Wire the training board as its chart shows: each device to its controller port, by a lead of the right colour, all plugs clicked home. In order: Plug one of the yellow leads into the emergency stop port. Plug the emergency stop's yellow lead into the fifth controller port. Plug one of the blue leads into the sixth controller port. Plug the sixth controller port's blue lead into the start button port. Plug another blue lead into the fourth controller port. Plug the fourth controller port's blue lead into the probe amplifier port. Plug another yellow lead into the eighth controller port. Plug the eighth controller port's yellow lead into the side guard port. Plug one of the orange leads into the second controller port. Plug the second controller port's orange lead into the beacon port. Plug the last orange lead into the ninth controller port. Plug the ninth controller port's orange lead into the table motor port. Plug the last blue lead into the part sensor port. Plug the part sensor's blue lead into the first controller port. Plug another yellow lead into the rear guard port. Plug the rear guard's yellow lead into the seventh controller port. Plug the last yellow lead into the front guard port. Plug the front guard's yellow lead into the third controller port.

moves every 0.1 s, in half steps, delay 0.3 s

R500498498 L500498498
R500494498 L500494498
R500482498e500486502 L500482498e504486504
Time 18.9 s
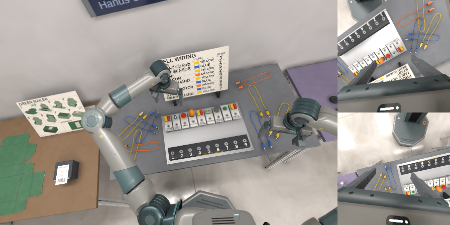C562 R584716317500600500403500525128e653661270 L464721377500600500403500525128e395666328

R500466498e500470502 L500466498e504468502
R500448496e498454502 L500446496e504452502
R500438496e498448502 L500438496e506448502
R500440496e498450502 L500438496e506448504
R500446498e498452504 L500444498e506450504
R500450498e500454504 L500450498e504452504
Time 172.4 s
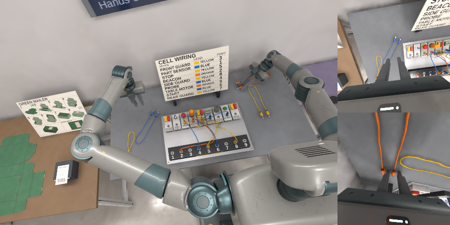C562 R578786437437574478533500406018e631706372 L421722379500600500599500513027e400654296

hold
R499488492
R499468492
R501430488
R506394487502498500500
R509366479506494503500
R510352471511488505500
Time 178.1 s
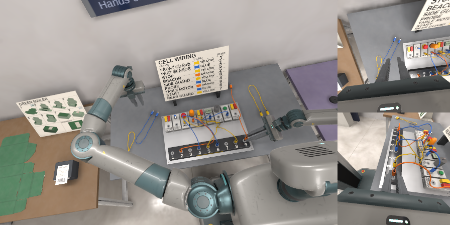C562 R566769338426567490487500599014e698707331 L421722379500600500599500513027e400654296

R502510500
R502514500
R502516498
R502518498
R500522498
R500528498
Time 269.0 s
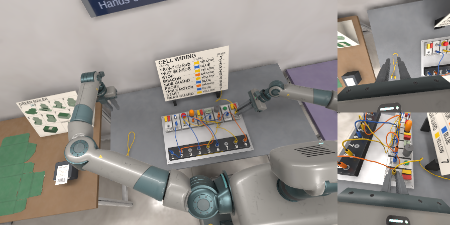C562 R561776383436577492487500599014e679715348 L386722375500600500599500513027e398650290

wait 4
R504498500
hold
hold
hold
R502494500
R502490500
R502482500
R504476500
R504466500
R504464500
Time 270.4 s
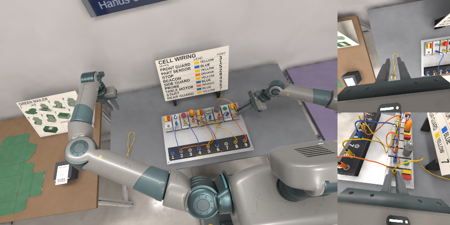C562 R561776383436577491487500599014e678714348 L386722375500600500599500513027e398650290

R504472499
R500482498
R500488498
hold
hold
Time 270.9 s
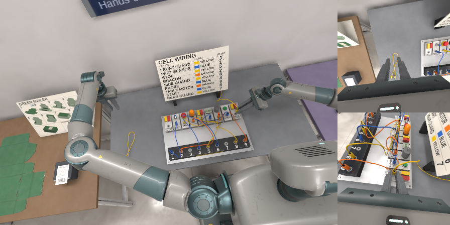C562 R561770383436577492487500599014e679712348 L386721374500600500599500513027e398650290

hold
R504484499
R508466497
R531436496
R558414491e546444486
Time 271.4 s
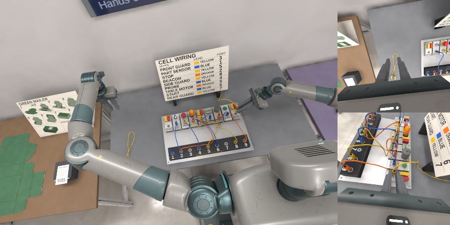C562 R561769383436577492487500599014e679712349 L386722375500600500599500513027e398650290

R598402492500500500500
R628404496500502500500
R647410498498506498500
R655416501498512498500
R655416503498516498500
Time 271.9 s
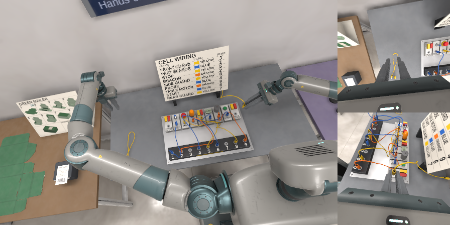C562 R572754383436577493488500599014e687703346 L386722375500600500599500513027e398649290

R653416501500518498500
R649412499500518498500
R648408494498520498500
R643400488498520498500
R637394481500520498500
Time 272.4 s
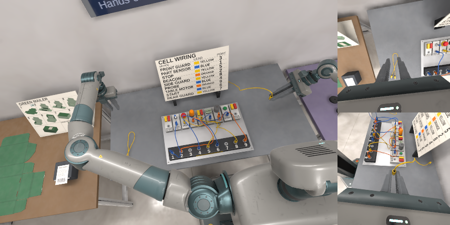C562 R604736383437578499498500600014e707689327 L386722375500600500599500513027e398650290

R629388470500520498500
R618384456500520498500 L500498498
R599380434500520500500
R573384412500520500500
R523406398500520500500e517464393
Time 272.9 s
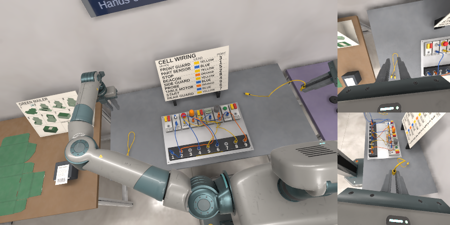C562 R634714380439579509513500599014e719675304 L386722375500600500599500513027e399650290

R470440402498520500500
R416494443498520500500
R382542493500520502500
R366574540500518504500
R367586564501520504500
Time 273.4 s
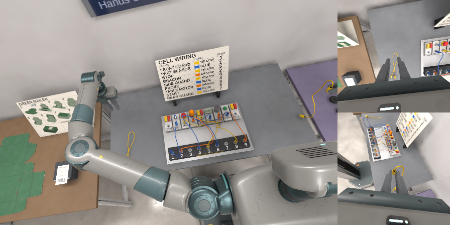C562 R642695362441579518529499596014e724665280 L386721374500600500599500513027e399650290

R369586578501520504500
R368586586504522502500
R360584587504522502500
R349586580504522502500e410582674
R339586561503520504500e389590665
